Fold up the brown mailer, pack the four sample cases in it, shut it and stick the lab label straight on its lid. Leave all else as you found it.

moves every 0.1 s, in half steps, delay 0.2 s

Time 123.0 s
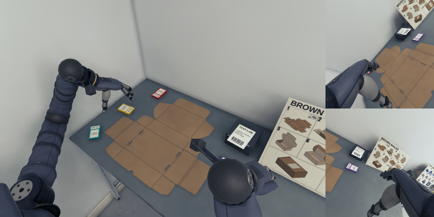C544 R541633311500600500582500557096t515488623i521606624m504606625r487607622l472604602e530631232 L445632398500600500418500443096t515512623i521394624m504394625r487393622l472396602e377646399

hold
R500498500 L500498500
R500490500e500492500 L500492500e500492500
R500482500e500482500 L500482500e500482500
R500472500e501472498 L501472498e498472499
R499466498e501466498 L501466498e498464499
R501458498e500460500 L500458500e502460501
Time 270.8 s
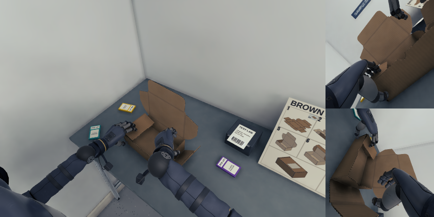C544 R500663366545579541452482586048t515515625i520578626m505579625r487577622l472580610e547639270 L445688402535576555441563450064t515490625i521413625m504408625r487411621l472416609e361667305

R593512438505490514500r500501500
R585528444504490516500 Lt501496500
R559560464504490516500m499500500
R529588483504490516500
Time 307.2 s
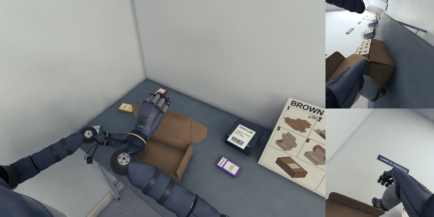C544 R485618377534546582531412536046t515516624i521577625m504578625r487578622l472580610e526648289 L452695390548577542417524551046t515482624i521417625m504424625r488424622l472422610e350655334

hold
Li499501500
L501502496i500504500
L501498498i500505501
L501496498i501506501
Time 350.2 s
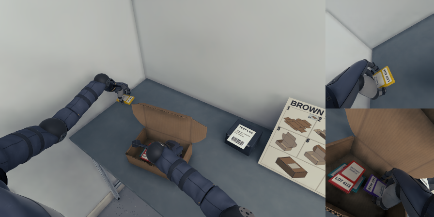C544 R491696373500600500544501590029t516520625i517584626m507545563r490543556l478542551e534641289 L431683464500600500464500407028t513477625i517413626m506455563r490457556l478458551e389634369

R500502500
hold
hold
Rt503524494i501472496 L497470472500504500500
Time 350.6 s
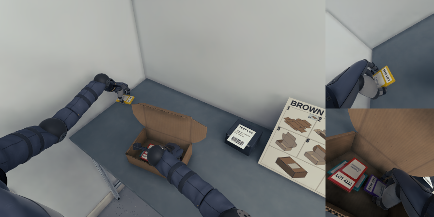C544 R492697373500600500544500590030t516520625i517584626m507545563r490543556l478542551e533641289 L431683464500600500464500407028t516477625i515413625m506455563r490457556l478458551e389634369

Rt500499500i500499500 L494442438501508498500
Rt500499500i500502500 L488440412501510498500
R499500498t500498500i501503500 L488454397501510498500e425546453
R499490498t500497500i500503500 L494468389500510500500
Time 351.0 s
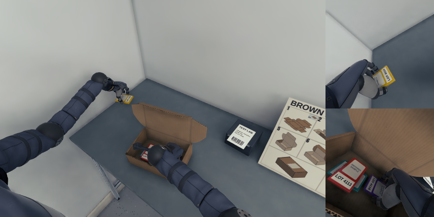C544 R492697374500600500544500590032t516518625i516585626m507545563r490543556l478542551e534641289 L431676456501600501461501408028t516477625i515413625m506455563r490457556l478458551e380641363

R501472498t500489499i500507500m500499503r500499502l500499501 L499474386498510499500
R502440501t500484499i499511500m500499506r501497503l501498505 L501478386498508499500
R502412501t500488500i499507500m500500506r500498506l500499503e521466516 L504480385498508499500
R500400500i499500500m500500506r500499504l501498504e521460522 L510484385498506499500
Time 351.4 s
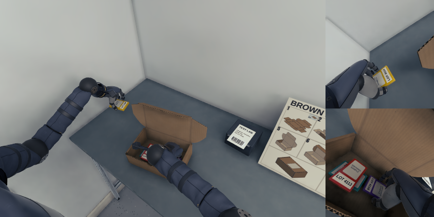C544 R492694373500600500544500590042t516511625i516592626m507544564r490542557l478541552e535639290 L429669433501600502455502411028t517477625i515413625m506455563r490457556l478458551e367649353

R502400499t499499500i499495500m500500505l501498503e518462519 L514486386498506499500
R514404487501504498500i499494500m500500504r500500502e523466508 L522490388
R533412469502508494500r500500502l500500502e531466492 L528490387498504499500t504455481
R555436450502508494500t500501500r500500502e544474466 L538492390
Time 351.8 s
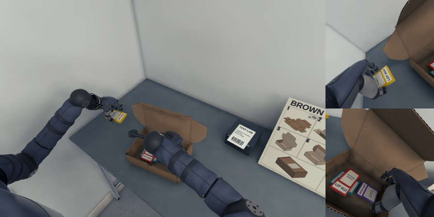C544 R492673373500600500544500590051t515502625i515593626m507544572r490540562l479539557e539631293 L432665409502600502451503413028t517477625i515413625m506455563r490457556l478458551e361655343

R570458438503508497500m500500501r500500502l500500502e555478440 L545494392
R579478430502506499500r500500502e558480420 L558498399
R581486428501504498500r500500502e555478409 L570500409
R583494429e551474402 L583502423499500502500
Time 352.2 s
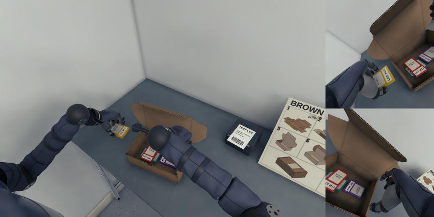C544 R504660362503600503550496587049t515503624i515590626m507544574r490540565l478539559e550626281 L440664386502600502450503414028t516477625i515413625m506455563r490457556l478458551e366660336

R583496431l500501500e549466395 L592504435499498502500
R583500431e542460389 L602508453498498501500
R584502431498498501500 L609512471498498501500e586490525
R584506431497496503500 L610514490498496501500e577470552
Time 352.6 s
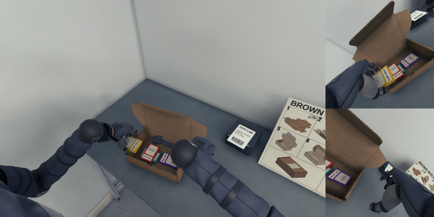C544 R522659347504600503550495586049t515503624i515590626m507544574r490540566l478539559e560619259 L458665371501600501451502413028t516477625i515413625m506455563r490457556l478458551e383663334

R582512433497494503500 L608518508499494502500t503455480e577468543
R576528440497492503500 L603526523500494500500e582476520
R568542448497490505500 L596534530498494499500e576480504
R542532466 L560526522498496499500
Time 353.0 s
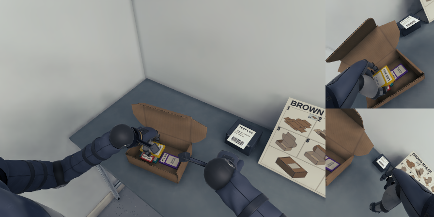C544 R539661332502600501548498588049t515503624i515590626m507544574r490540566l478539559e564608235 L481669369499600500453500412028t516477625i515413625m506455563r490457556l478458551e401658342

R516512488499498502500 L524510512
hold
L495498503
R498500499
